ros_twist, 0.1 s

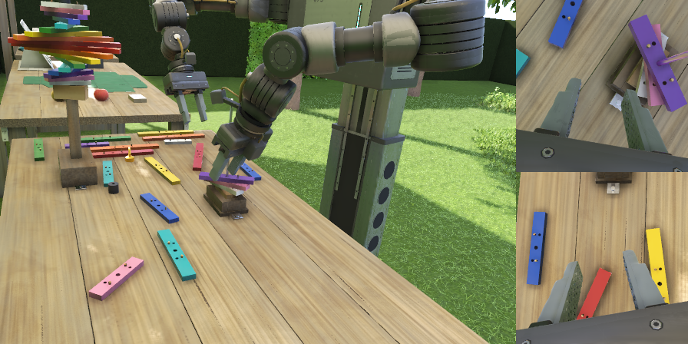R 442 -173 155, 0 52 -85, 100 0 0, 42. L 552 112 121, 7 -47 -88, -99 -15 1, 42. Base. Camera 1033 739 427, -63 -69 -36, -76 65 9

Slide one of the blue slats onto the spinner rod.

right_twist: {linear: {x: -0.108, y: -0.221, z: -0.019}, angular: {x: -0.22, y: 0.06, z: -0.87}}
right_gripper: {position: 0.042}
left_twist: {linear: {x: 0.161, y: -0.176, z: -0.081}, angular: {x: -0.04, y: -0.03, z: -0.32}}
left_gripper: {position: 0.042}
cmd_vel: {linear: {x: 0.000, y: 0.000}, angular: {z: 0.00}}
